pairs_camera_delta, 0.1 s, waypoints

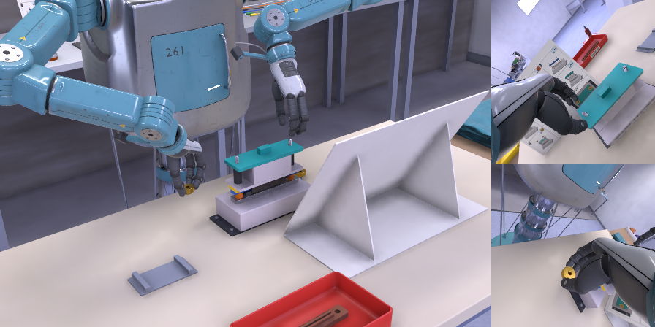R -125 48 1331, 4 90 44, 48 -40 78, 23, tips 15 28 124, 24 66 126, 6 65 125. L 93 -84 1348, 4 90 44, -42 -39 82, 44, tips 15 -17 124, 23 -76 126, 7 -76 125. Base. Camera 713, -3 -90 -44

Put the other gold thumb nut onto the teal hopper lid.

R: position x=+18 y=-26 z=-25 rotation rx=-0.7 ry=-18.8 rz=-9.3 grip=-14 thumb thumb_x=+2 thumb_y=+16 thumb_z=-4 index index_x=-1 index_y=-10 index_z=-3 middle middle_x=+0 middle_y=-6 middle_z=-3 | L: position x=+35 y=-9 z=+34 rotation rx=+0.4 ry=+6.1 rz=+3.5 grip=+1 thumb thumb_x=+0 thumb_y=+0 thumb_z=+0 index index_x=+0 index_y=+0 index_z=+0 middle middle_x=+0 middle_y=+0 middle_z=+0 | base forward=+0 left=+0 turn_left=-0.1
